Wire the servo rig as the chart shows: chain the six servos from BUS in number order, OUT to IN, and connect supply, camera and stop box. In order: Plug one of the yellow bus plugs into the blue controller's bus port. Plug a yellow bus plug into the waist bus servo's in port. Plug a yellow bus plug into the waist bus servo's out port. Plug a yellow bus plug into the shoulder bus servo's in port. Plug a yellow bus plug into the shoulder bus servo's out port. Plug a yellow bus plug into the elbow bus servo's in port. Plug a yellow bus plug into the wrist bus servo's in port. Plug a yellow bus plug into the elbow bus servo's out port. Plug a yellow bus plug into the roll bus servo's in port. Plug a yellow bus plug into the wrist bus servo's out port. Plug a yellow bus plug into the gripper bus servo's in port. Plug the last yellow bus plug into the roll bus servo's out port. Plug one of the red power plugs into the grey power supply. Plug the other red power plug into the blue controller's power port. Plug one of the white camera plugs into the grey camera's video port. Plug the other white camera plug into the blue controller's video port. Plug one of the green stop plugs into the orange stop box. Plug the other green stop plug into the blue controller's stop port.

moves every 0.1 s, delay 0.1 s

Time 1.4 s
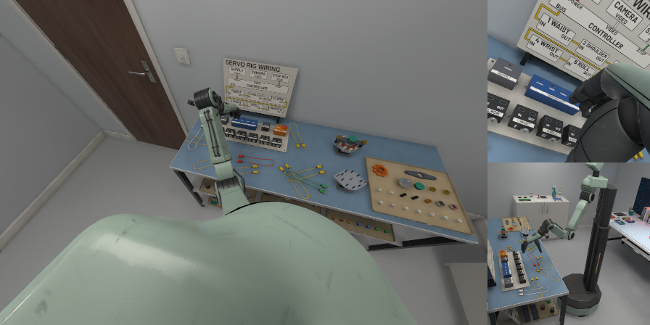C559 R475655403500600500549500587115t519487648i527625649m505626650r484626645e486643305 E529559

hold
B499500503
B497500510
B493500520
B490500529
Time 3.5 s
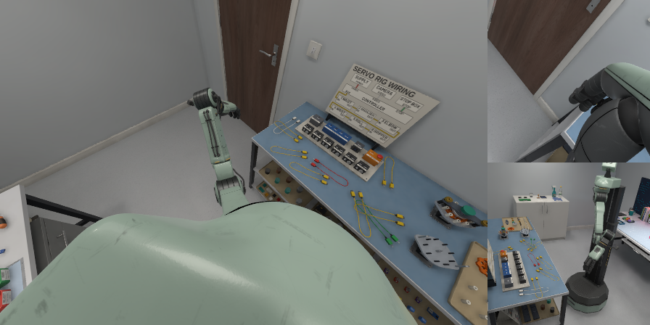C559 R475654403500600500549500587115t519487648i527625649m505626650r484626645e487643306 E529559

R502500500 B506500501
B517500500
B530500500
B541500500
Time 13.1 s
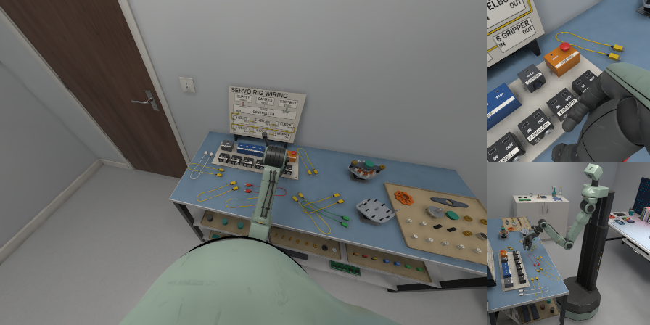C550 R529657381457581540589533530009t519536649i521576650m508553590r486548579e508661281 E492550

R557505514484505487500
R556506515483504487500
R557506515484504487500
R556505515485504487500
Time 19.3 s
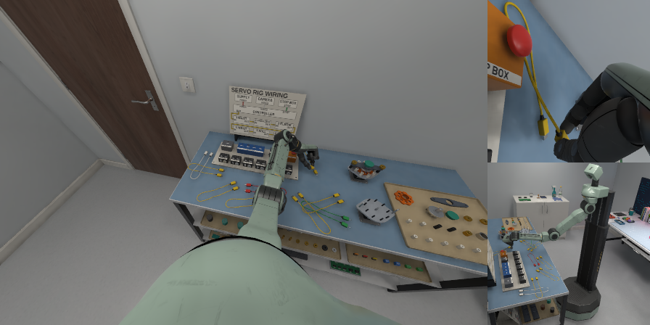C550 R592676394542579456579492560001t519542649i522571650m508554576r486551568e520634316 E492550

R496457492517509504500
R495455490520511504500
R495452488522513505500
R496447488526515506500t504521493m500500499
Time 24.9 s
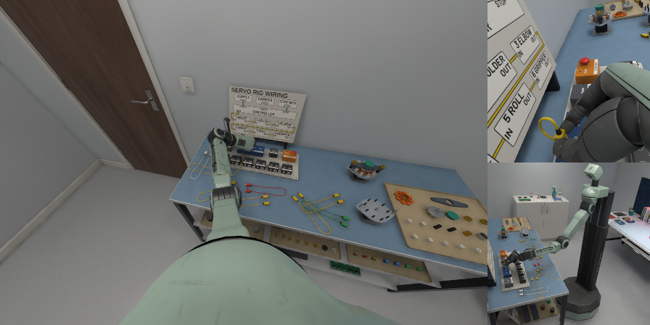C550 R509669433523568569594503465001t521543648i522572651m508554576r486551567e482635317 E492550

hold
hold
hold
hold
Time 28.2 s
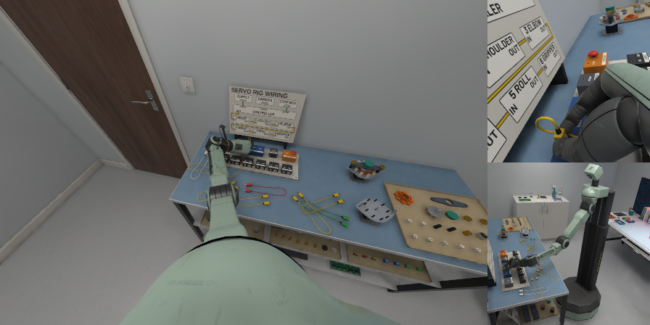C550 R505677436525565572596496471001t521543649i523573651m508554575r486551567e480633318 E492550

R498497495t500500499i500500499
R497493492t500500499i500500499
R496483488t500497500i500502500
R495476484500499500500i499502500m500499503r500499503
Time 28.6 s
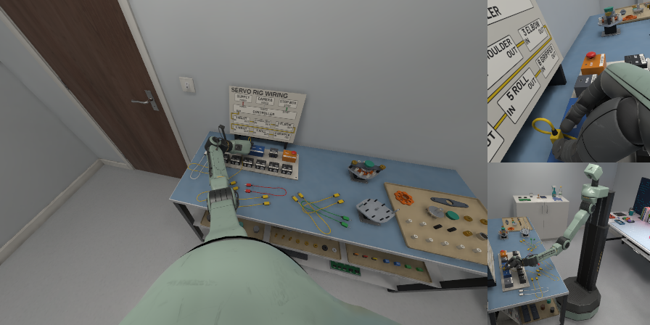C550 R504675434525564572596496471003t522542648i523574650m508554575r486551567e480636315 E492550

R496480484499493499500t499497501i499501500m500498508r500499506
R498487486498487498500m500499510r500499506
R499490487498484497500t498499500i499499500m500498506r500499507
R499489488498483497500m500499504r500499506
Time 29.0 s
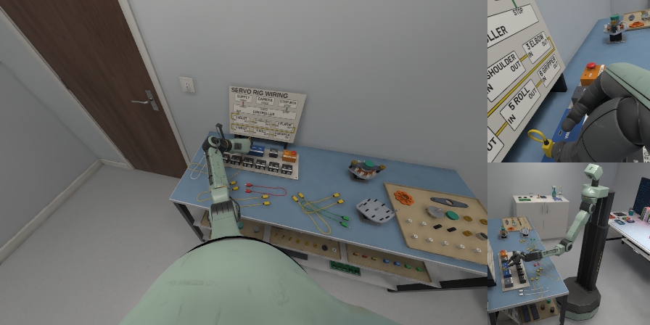C550 R502667427518566573598495481006t521538649i522575650m509552583r486550573e482646306 E492550

R498489488498483497500m499500503r500499505
R498492486498479497500r500499503
R498495483497474496500m500501502
R498496482497472496500m500501502
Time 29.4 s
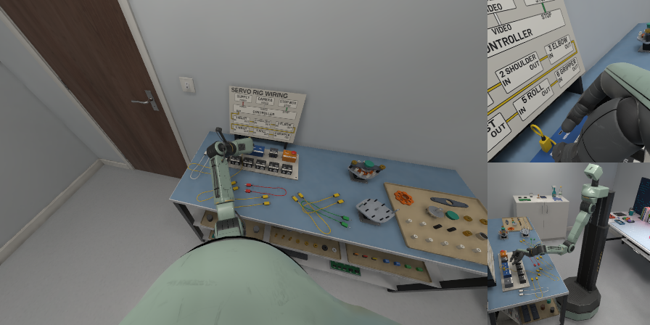C550 R500663422499568573599490510006t519538649i521575650m508551587r486549579e487655293 E492550

R498497482497472496500
R497498484497472496500
R497499486497473496500
R498499487497473497500
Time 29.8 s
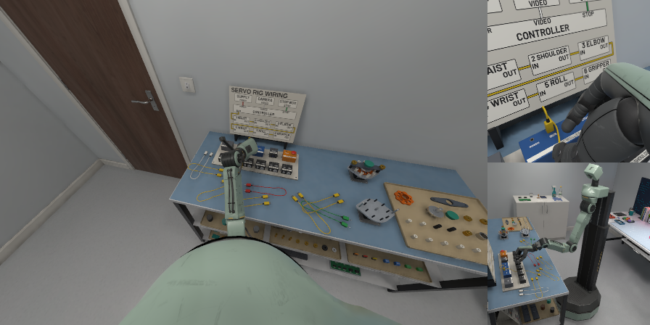C550 R498662414475573563585485551006t519538649i521575650m508552589r486548580e494661281 E492550

R498499488496473497500
R497499488496473497500
R496499488496473497500
R496499488496471496500
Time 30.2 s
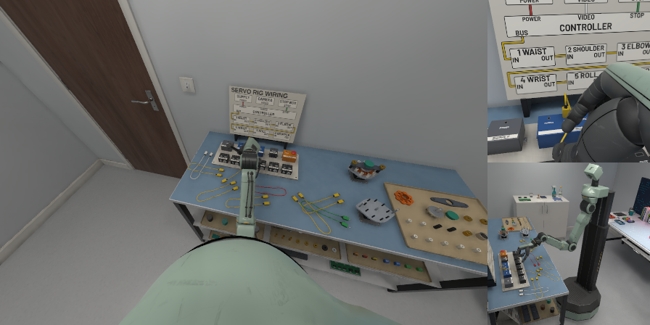C550 R495661407457578545557485581006t519538649i521575650m508552589r486548580e500662278 E492550

R495499487495468496500
R493500485495466496500
R491499484494462495500
R488499481493457494500
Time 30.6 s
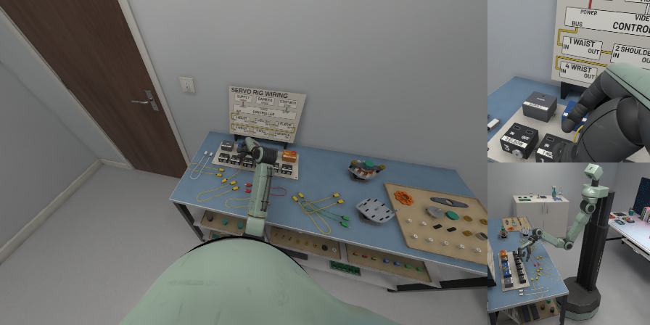C550 R493661401448583521519487597006t519538649i521575650m508552589r486548580e506659285 E492550

R485499478492454493500
R482499477492455493500
R484499489493462495500
R489499507495473497500
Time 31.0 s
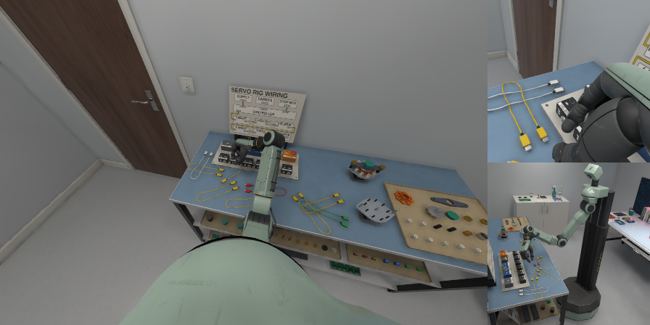C550 R486661388460589477448499585006t519538649i521575650m508552589r486548580e511649302 E492550

R494499515496481497500
R498499509498490498500
hold
hold
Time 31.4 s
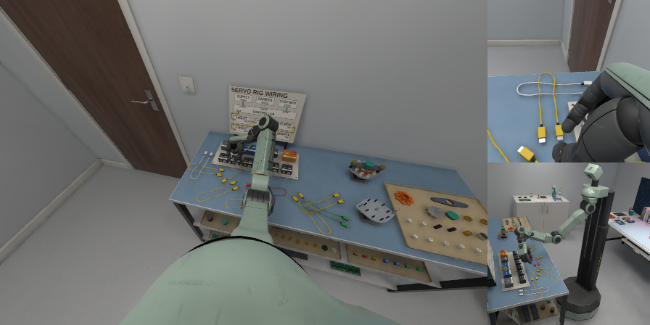C550 R484661391473588462425505566006t519538649i521575650m508552589r486548580e511637315 E492550

hold
hold
R500501501
R500501500e500495499
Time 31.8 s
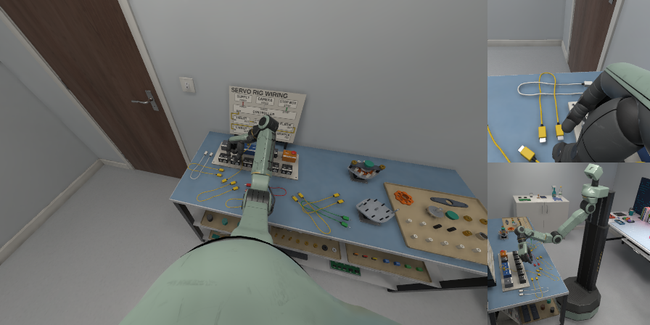C550 R484661391473588462425505566006t519538649i521575650m508552589r486548580e511637316 E492550

Re499491497
Re499488497
Re499487496
Re499486496
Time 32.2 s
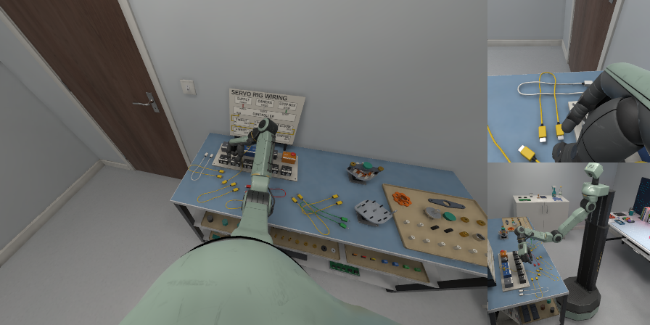C550 R484665391473588462425505566006t519538649i521575650m508552589r486548580e510638315 E492550

Re499485496
Re499485497
Re499485497
Re499486497
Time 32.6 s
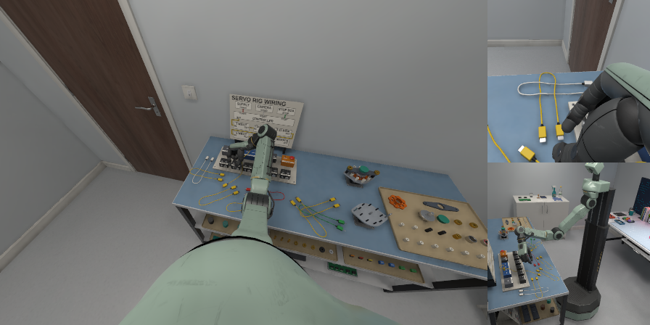C550 R484674391473588462425505566006t519538649i521575650m508552589r486548580e510639313 E492550

Re500488498
R500499501e500491499
Re500494499
hold
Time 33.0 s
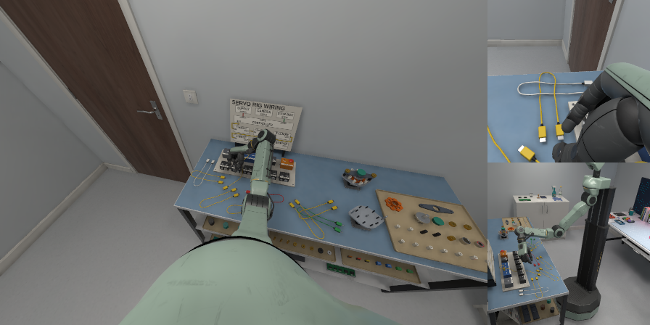C550 R484680391473588462425505566006t519538649i521575650m508552589r486548580e510640312 E492550

hold
hold
hold
R497502494500510501500t500498500i499502500
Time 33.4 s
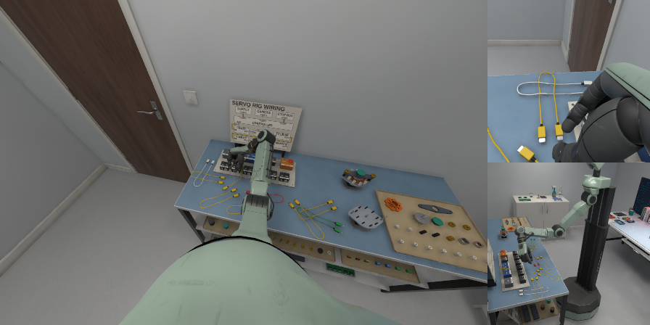C550 R484681391473588462425505566006t519538649i521575650m508552589r486548580e510640312 E492550

R495504488500519501500
R495505485501524501500
R495503486501527501500
R494504486500529502500
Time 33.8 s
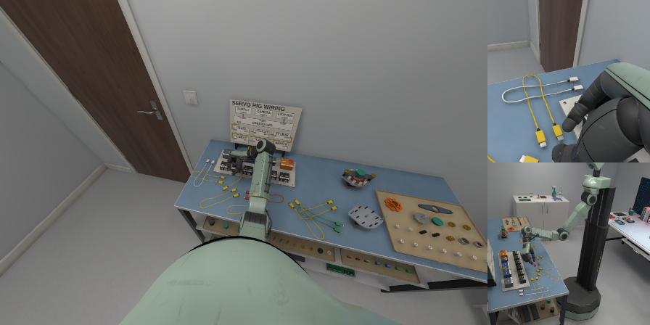C550 R482682387462588473447504585009t519536649i521576650m508553589r486548580e508651300 E492550

R494505486501530502500
R494505486501532502500
R494505486501533502500
R494505486501533502500
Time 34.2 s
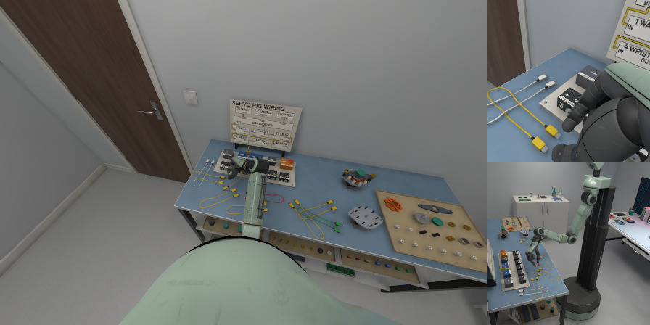C550 R479684382451587495493502600009t519536649i521576650m508553589r486548580e502663277 E492550

R494504487501530502500
R494504489501528501500
R494504491500527501500
R494504491500526501500
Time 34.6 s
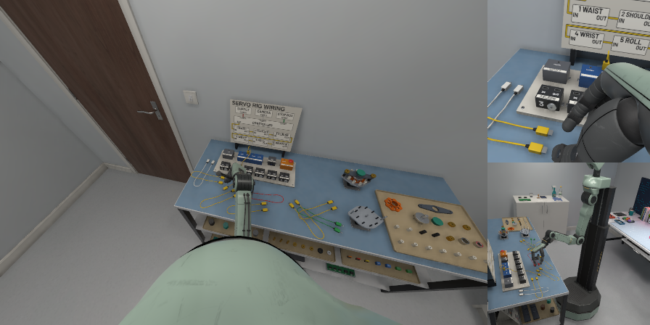C550 R476686378452586518538501593009t519536649i521576650m508553589r486548580e497668258 E492550

R494504491501525501500
R494503491501525501500
R494504491500525501500
R493504492500526501500
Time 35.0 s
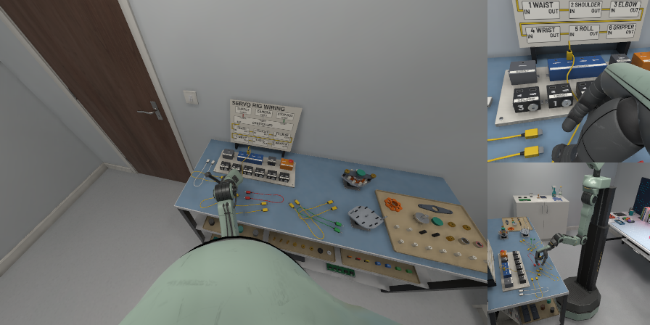C550 R474687374462585537570501571009t519536649i521576650m508553589r486548580e496669250 E492550

R493505491500528501500
R492506491500529501500
R491506491500529501500
R491508490500531501500
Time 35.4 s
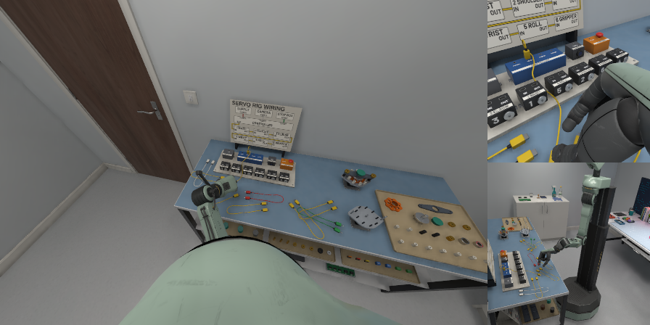C550 R472689371479583551594502535009t519536649i521576650m508553589r486548580e493668252 E492550

R490510490500534502500
R489512491500535502500
R491514495499532502500
R494514499498525501500
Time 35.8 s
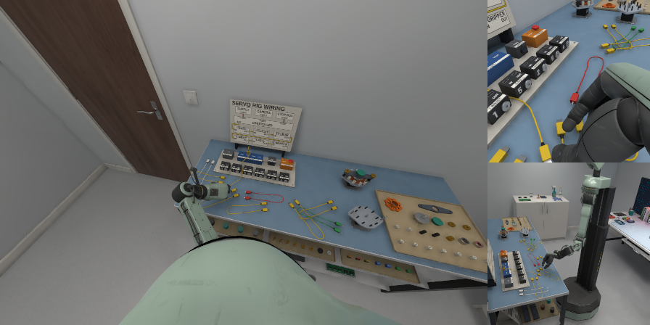C550 R469693367505582558599505485009t519536649i521576650m508553589r486548580e484666263 E492550

R498508500498514501500
R500503500
hold
R500500499499500500500
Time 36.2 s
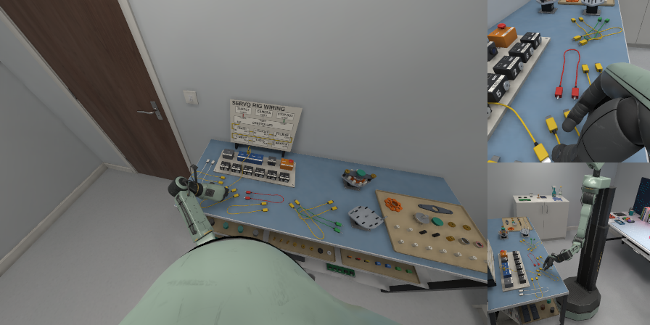C550 R469696367514582555594506467009t519536649i521576650m508553589r486548580e478663271 E492550

R501502502t500499500i500502500
R505510511498499500500t500495500i499505500
R509517520496498501500
R511522523496498502500
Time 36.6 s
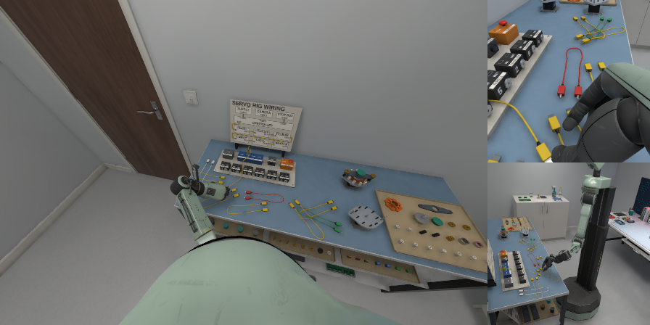C550 R470699370514584553595505468013t519533649i520579650m508553589r486548580e478662273 E492550

R509525521496498501500
R506523513
R503518506
R501510502
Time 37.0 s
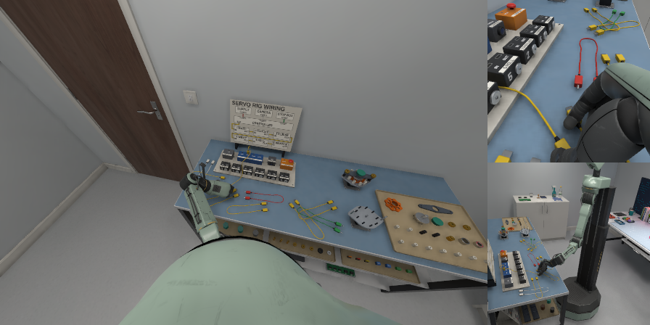C550 R474709377512586549595504470016t519531649i520581650m508553589r486548580e477660279 E492550

R500503500500499501500i500501500
hold
hold
Rt500502500i500498500
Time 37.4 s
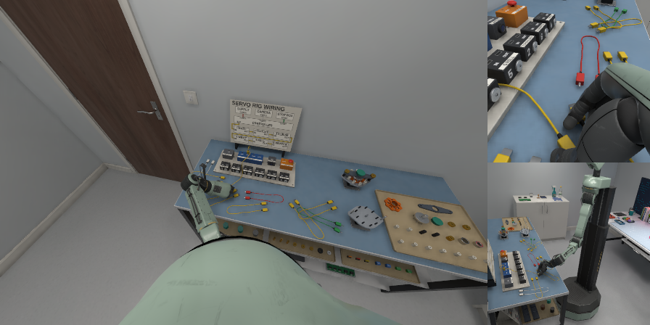C550 R474710378511586550595505470016t519531649i521580650m508553589r486548580e477660279 E492550

Rt500505500i500496500
Ri500495500
Rt500505500i500495500
Rt500504500i500495500
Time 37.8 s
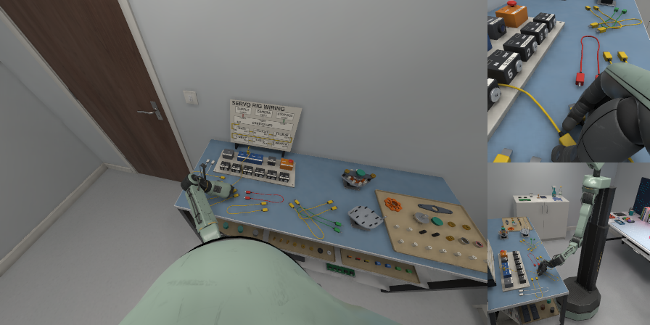C550 R474710378511586550595505470011t519535649i521578650m508552589r486548580e477660279 E492550

Rt500504500i500494500
Rt500504500i500494500
Rt500504500i501494500
Rt500501500i500497499
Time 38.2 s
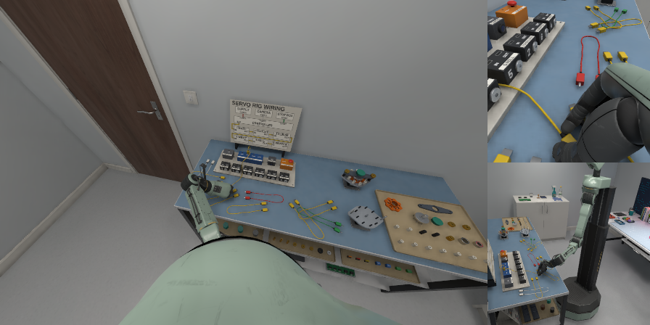C550 R474710378511586550595505470005t520539649i521573651m508553589r486548580e477660279 E492550

Rt500502499i501496498m500500498r500500498
R499502501498498501500t500504499i501494499m500500497r500500497
R500500502492492501500m500500497
R501499503485486500500m500500498r500500498
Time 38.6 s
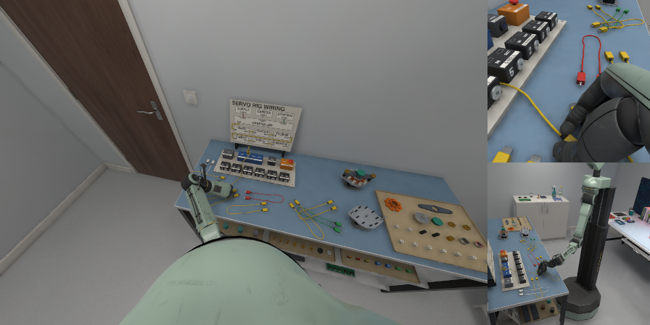C550 R474710378509588547596504473002t520540649i522569650m508553587r486548577e478660279 E492550

R501499505480481500500
R501498507476477499500
R500499507475476497500
R498499506475476495500
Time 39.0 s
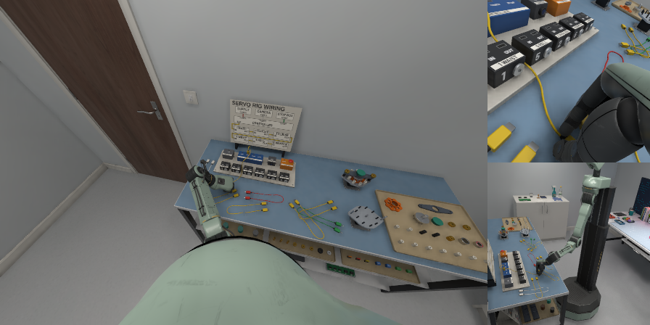C550 R474710379500598518600499503001t520541649i522568651m508553586r486548576e478658284 E492550

R498500506476477493500
R497500506477477491500
R496501505478476490500
R495502504478476488500
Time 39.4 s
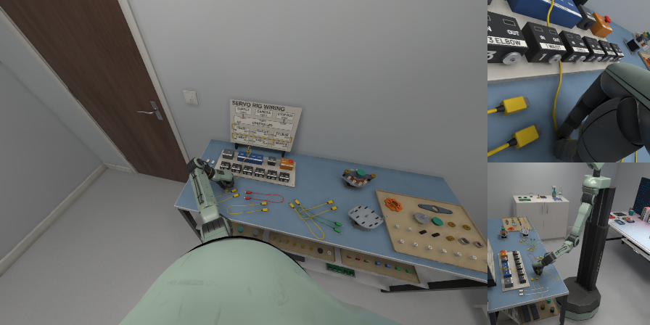C550 R473710380512598483592495539000t520542648i522567651m508553586r486548576e475652294 E492550

R494503503480476486500t500502500i500497499m500500499r500501499
R494504502481476485500
R494505501483475484500t500502500
R495505500485476484500
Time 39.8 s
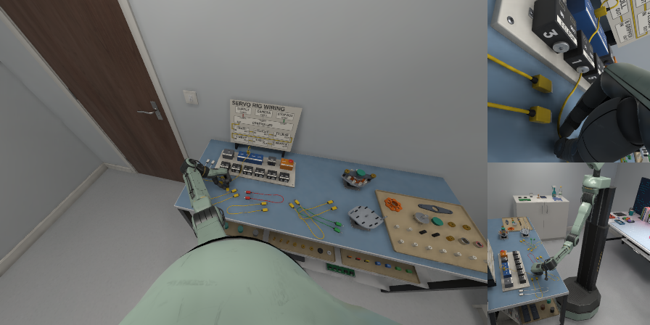C550 R472710380543583464570495571000t520543648i522567650m508553585r486549575e468645301 E492550

R495505499489480487500
R497505499493486490500
R498504499497492495500t500502499
hold
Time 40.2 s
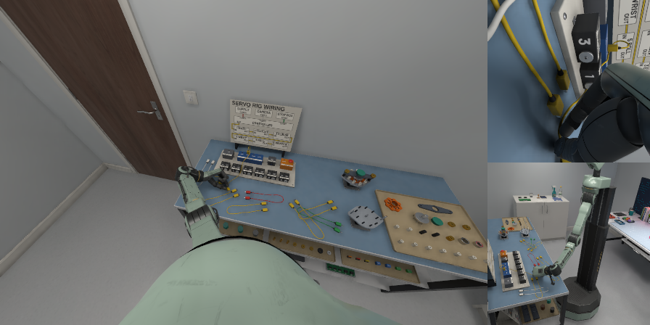C550 R471711380567567467548496588000t520544648i522567650m508553585r486549575e463643301 E492550

R500503499500500501500
hold
R500500500500500500500
hold
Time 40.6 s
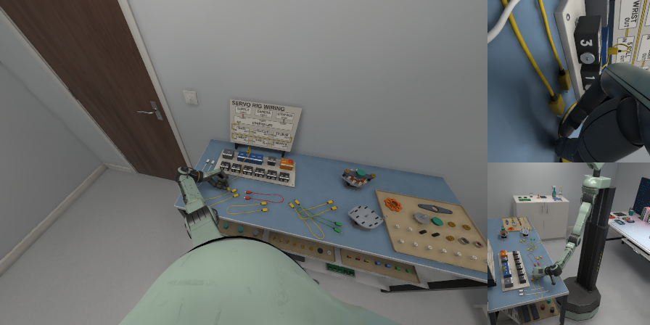C550 R471710380567566467547497588000t520545648i522567650m508553585r486549575e463644301 E492550

R500501500
hold
hold
hold
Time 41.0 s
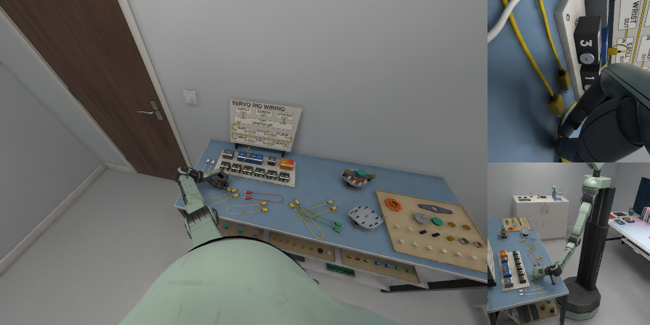C550 R471710380568566467546496589000t520545648i522566650m508553585r486549575e463644300 E492550

R500502500t500504499i501494498
hold
Ri501494498m500500499
Rt500503499i501494498r500500499
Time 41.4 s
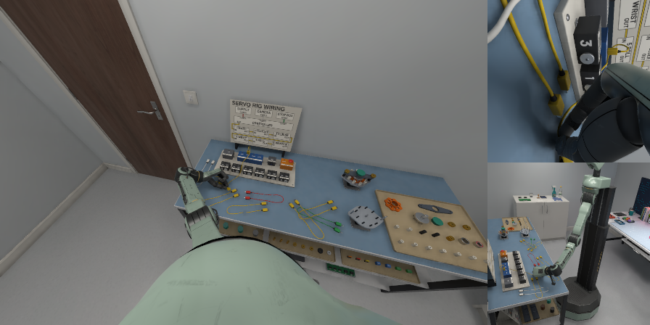C550 R471710380568566467546496588000t520547647i522565650m508553585r486549575e463644301 E492550

Rt500503499m500500498
Rt500502500i501496499m500500499
hold
Rt500495502i500500501m500500506r500499505
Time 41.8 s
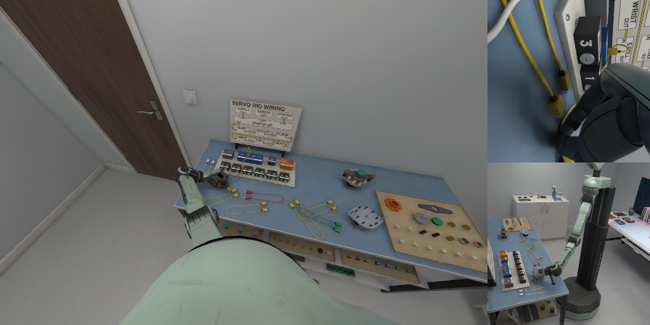C550 R471710380568566467546496588000t520548647i522564650m508553583r486549574e463643301 E492550

Ri500497500
Rm500500505
Ri501495499
hold
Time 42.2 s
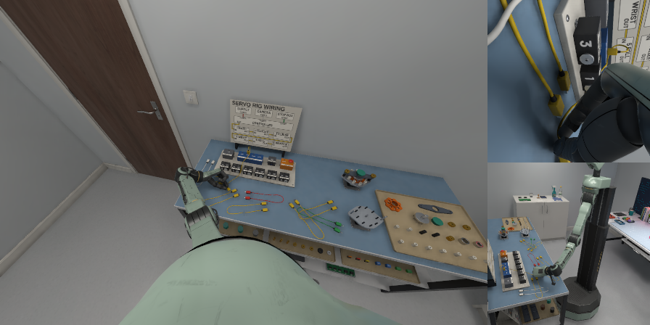C550 R471710381568566467546496588000t520544649i522564650m508553589r486548579e463643301 E492550

R500502499
Ri501496499
Rt500504499i501497499
Rt500509497i501492497m500500498r500500498
